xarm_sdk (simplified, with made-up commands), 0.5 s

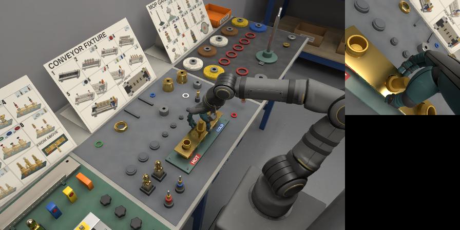R 370 -17 77, -22 0 -97, 97 1 -22, 46, tips 13 10 105, 20 68 105, 5 68 105. Base. Camera 85 541 779, 41 -56 -72, -81 -59 -1
arm.set_servo_cartesian([369.9, -16.7, 77.3, -167.0, -0.1, 90.3])
arm.set_gripper_position(482)
arm.move_thumb(12.9, 10.1, 104.6)
arm.move_index(19.9, 68.4, 105.2)
arm.move_middle(5.3, 68.4, 105.1)
base.move(0.0, 0.0, 0.0)

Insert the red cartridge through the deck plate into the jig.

arm.set_servo_cartesian([362.2, 20.0, 110.3, -168.6, -0.3, 93.4])
arm.set_gripper_position(371)
arm.move_thumb(12.9, 16.1, 104.5)
arm.move_index(19.9, 63.3, 105.2)
arm.move_middle(5.3, 63.4, 105.1)
